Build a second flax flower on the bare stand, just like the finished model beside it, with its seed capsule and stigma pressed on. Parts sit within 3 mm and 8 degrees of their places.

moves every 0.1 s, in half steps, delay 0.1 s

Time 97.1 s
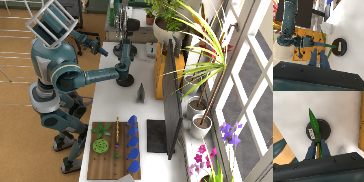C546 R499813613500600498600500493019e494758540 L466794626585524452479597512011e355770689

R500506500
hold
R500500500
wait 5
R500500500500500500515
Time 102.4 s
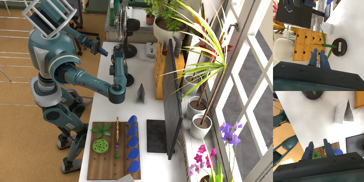C546 R489793548501600500600499494034e489740474 L466794626584524452479597512011e355763686

R473530413501498502500
R469530416
R466526418
R463528420
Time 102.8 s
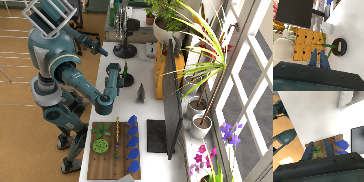C546 R483800529500600501600500495034e474739455 L466794626584524452479597512011e355763686

R466536421
R477532435
R489516466
hold
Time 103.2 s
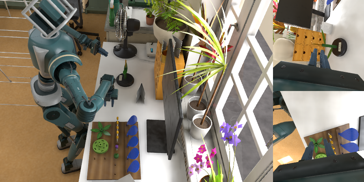C546 R475806512500600501600500495034e456736443 L466794626584524452479597512011e355763686

hold
hold
R500500500
hold
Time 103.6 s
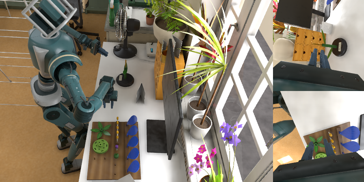C546 R475807511500600501600500495034e455735442 L466794626585524452479597512011e355763686

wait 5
R499506496
R497514492
R498522487
R497528482
R495536476
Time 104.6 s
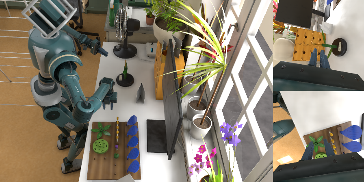C546 R475810510500600501600500495034e454735442 L466794626585524452479597512011e355763686

R493544470
R486554461
R478558454
R475552456
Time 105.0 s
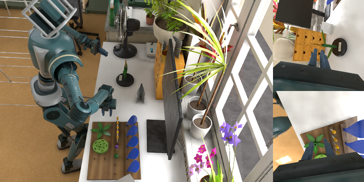C546 R473819503500600501600500495034e450734440 L466794626585524452479597512011e355763686

R474540462
R476528468
R478518474
R484514482
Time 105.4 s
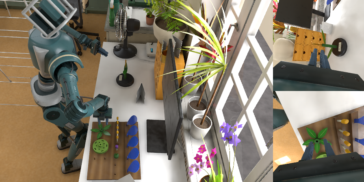C546 R467829495500600501600500495034e445731439 L466794626585524452479597512011e355763686

R492510489
R496504495
R499500498
hold
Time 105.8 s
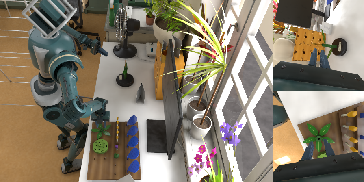C546 R465831492500600501600500495034e444730438 L466794626585524452479597512011e355763686

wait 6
R500502500
R503506500
R503512500
R500518500
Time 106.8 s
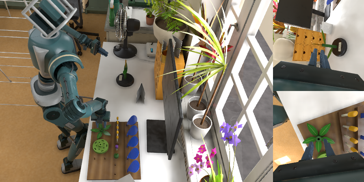C546 R465832492500600501600500495034e444730438 L466794626585524452479597512011e355763686

R498524501
R500528503
R501524502
R502518503
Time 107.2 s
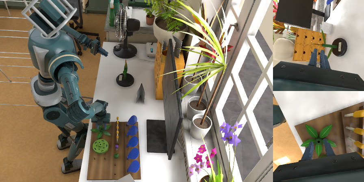C546 R465836492500600501600500495034e448732440 L466794626585524452479597512011e355763686

R501514502
R501510502
R500504500
hold
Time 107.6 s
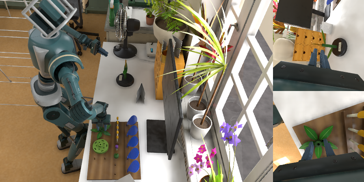C546 R466840493500600501600500495034e451734441 L466794626585524452479597512011e355763686

R500500500
hold
R500500500500500500494
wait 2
R500500500500500500494
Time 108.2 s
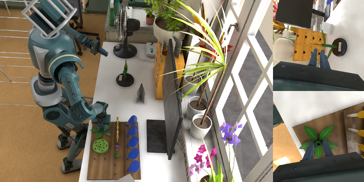C546 R466840493500600501600500495028e451734441 L466794626585524452479597512011e355763686

hold
R500500500500500500494
hold
hold
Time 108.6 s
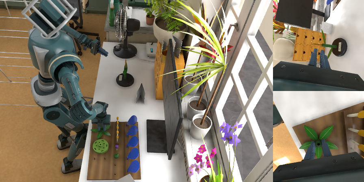C546 R465840493500600501600500495023e451734441 L466794626585524452479597512011e355763686

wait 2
R500494500
R501486502
R501476502
R503464500
R504450502e460484487
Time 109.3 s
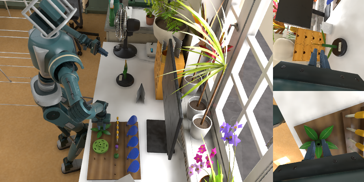C546 R465837493500600501600500495022e449733440 L466794626585524452479597512011e355763686

R506438501
R518430501
R533428508
R550440530498502501500
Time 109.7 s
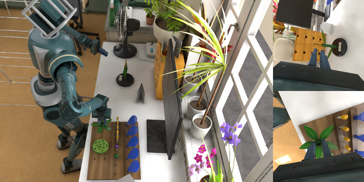C546 R468824493500600501600500495022e440729437 L466794626585524452479597512011e355763686

R560456550
R563464565500502500500
R559466568
R551464574500502500500
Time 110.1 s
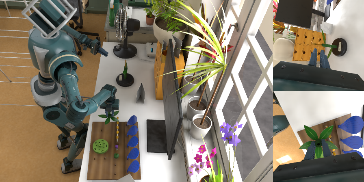C546 R480813503500600500600500493022e450733440 L466794626585524452479597512011e355763686

R543464580
R534462582500502500500e581516552
R527460582502504499500
R521460584
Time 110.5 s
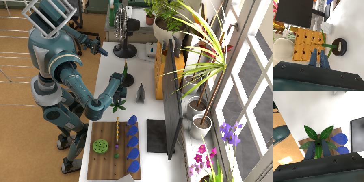C546 R489804520499600500600501492022e468739450 L466794626585524452479597512011e355763686

R516458588500502500500
R514454589500504500500e567498577
R509454588
R507456590500502500500
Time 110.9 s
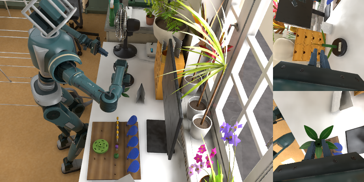C546 R493796536500600500599501490022e483740465 L466794626585524452479597512011e355762686

R507460592500504500500
R508466591e541486589
R508472591502502499500
R508474594502502499500
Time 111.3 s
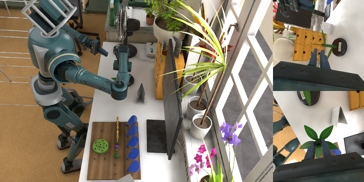C546 R495786559499600500599501487022e494738485 L466794626585524452479597512011e355762686

R505476594
R507482597502502499500
R509490598
R506496595500502500500
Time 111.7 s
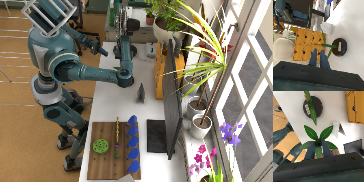C546 R497781579500600500599500486022e499736506 L466794626585524452479597512011e355762686

R505500591
R505502591
R507502590502502499500
R507508577
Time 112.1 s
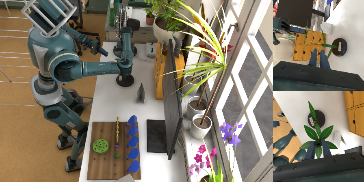C546 R498781600499600500599501485022e498735527 L466794626585524452479597512011e355762686

R505516564
R505528536
R504534512
R504530499
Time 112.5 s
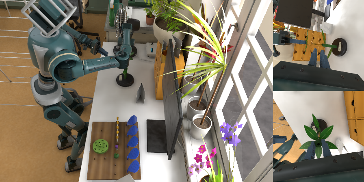C546 R499784614499600500599501484022e494736540 L466794626585524452479597512011e355762686

R503518498
hold
hold
hold
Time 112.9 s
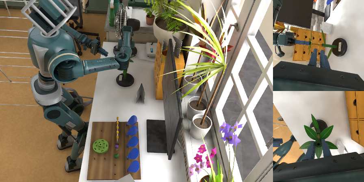C546 R499788614500600501599501484022e494738540 L466794626585524452479597512011e355762686

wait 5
R500502500
R498506501499500498500
R498510501
R500510503
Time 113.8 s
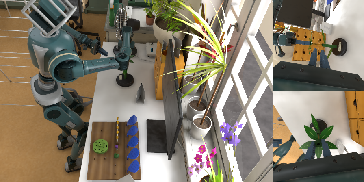C546 R499789614500600500599500484022e494738540 L466794626585524452479597512011e355762686

R501510502
hold
R500502500
R500502500
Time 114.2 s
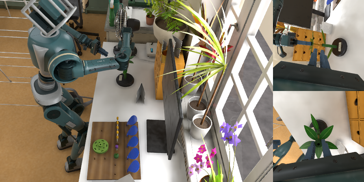C546 R499791614500600500599500484022e494739540 L466794626585524452479597512011e355762686

hold
R500502500
R500502500
R500502500
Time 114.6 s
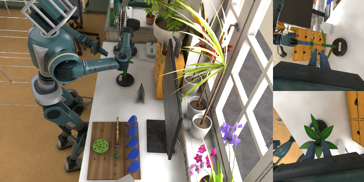C546 R499791614500600500599500484022e494739540 L466794626585524452479597512011e355762686

R500502500
R498502501
R498502501
R500504500
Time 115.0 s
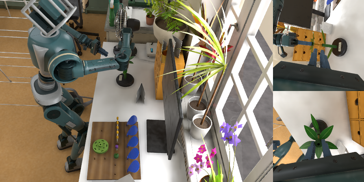C546 R499792614500600500599500484022e494739540 L466794626585524452479597512011e355762686

R500506500
R500508500
R500508500
R500508500
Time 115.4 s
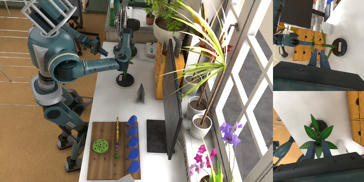C546 R499793614500600500599500484022e494740540 L466794626585524452479597512011e355762686

R500508500
hold
hold
R500500500
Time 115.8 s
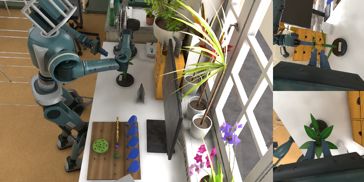C546 R499794614500600500599500484022e494741540 L466794626585524452479597512011e355762686

hold
R500502500
R500506500
R500510500
R500510500
R500510500
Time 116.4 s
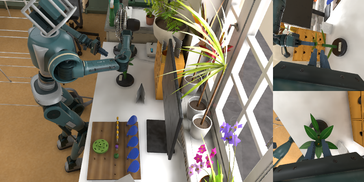C546 R499796614500600500599500484022e494741540 L466794626585524452479597512011e355762686

R500512500
R500512500
R499512498
R499512498
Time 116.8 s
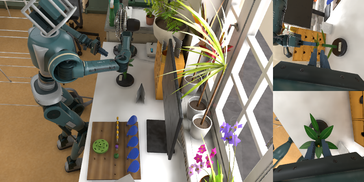C546 R499799614500600500599500484022e494742540 L466794626585524452479597512011e355762686

R502512499
R502510499
R500510500
R500510500
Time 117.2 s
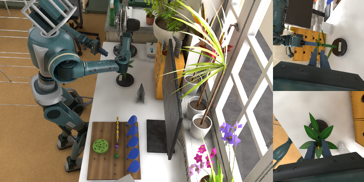C546 R499801614500600500599500484022e494744540 L466794626585524452479597512011e355762686

R501510502
R501510502
R500512500
R499512498
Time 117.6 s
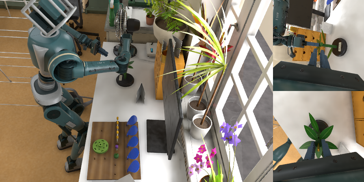C546 R499803614500600500599500484022e493745540 L466794626585524452479597512011e355762686

R499512498
R500512500
R501512502
R501510502
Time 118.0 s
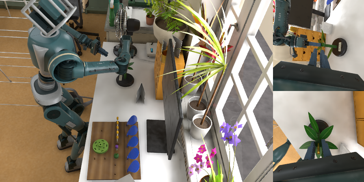C546 R499806614500600500599500484022e493746540 L466794626585524452479597512011e355762686

R500508500
R500506500
hold
R500504500
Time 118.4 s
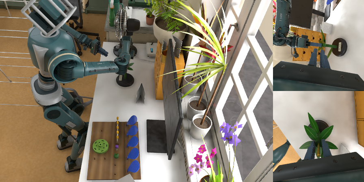C546 R499807614500600500599500484022e493747541 L466794626585524452479597512011e355762686

R502506499
R502508499
R500500500
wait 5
R502500499500500500515
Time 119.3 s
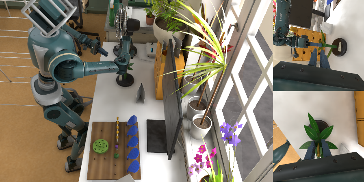C546 R499807614500600500599500484022e493747541 L466794626585524452479597512011e355762686

R502500499500500500513
hold
hold
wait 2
R498494501
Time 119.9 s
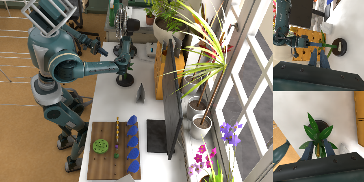C546 R500807614500600500599500484035e493747540 L466794626585524452479597512011e355762686

R498486501
R500474500
R502464499
R501452502
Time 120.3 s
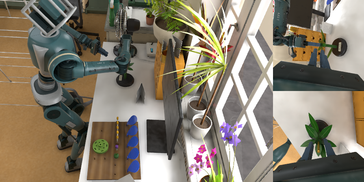C546 R499803614500600500599500484035e493745540 L466794626585524452479597512011e355762686

R501438502
R499424496
R497424480
R496450448
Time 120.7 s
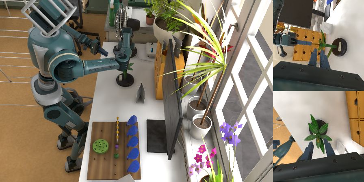C546 R499789613500600500599500484035e494739540 L466794626585524452479597512011e355762686

R495486416500498500500
R497504402
R497506400500498500500
R497508402498498501500
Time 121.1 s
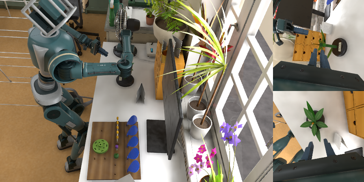C546 R499785595501600501599499485035e499737524 L466794626584524452479597512011e355762686

R497508400500498503500
R499510401500498503500
R500510400498498501500
R499512398
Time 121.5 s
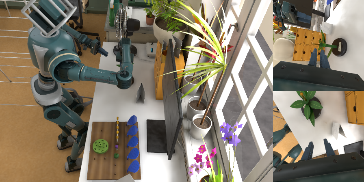C546 R498787574500600501599500486035e499738502 L466794626584524452479597512011e355762686

R496516401498498501500
R492518406500496500500
R491518407
R487518405498498501500
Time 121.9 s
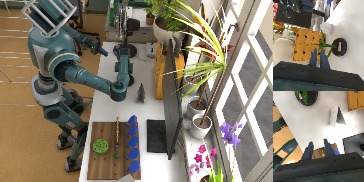C546 R497790552501600501599499488035e492739481 L466794626584524452479597512011e355762686

R484518402
R481520404498498501500
R481520407
R475520404498498501500
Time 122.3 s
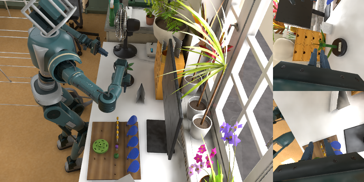C546 R493794531500600501599500490035e480738461 L466794626584524452479597512011e355762686

R473520403
R471524404500498500500
R472530406500498500500
R473532410500498500500
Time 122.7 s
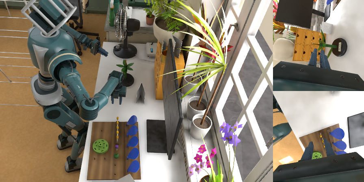C546 R487799510500600501600500491035e460734445 L466794626584524452479597512011e355762686

R474532412500498500500e408474467
R471532412500498500500
R469532411
R466532411498498501500e419470488
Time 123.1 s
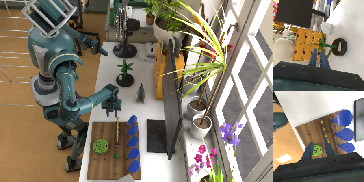C546 R481806491500600501600500493035e439728437 L466794626584524452479597512011e355762686

R467536412
R469542418500498500500
R469546426
R472544439
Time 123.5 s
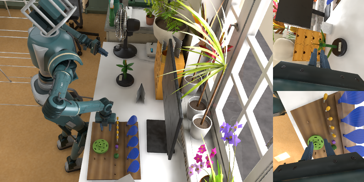C546 R474815472500600501600500494035e424721436 L466794626585524452479597512011e355762685

R474542452e481496502
R478536467
R482528479
R488520487
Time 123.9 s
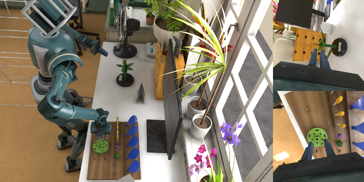C546 R468824463500600501600500494035e420720436 L466794626585524452479597512011e355762686

R492514493
R495506496
R499502498
hold
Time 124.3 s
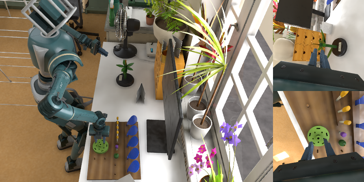C546 R467826461500600501600500494035e420720436 L466794626585524452479597512011e355762686

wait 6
R501502502
R501504502
R500510500
R500516500
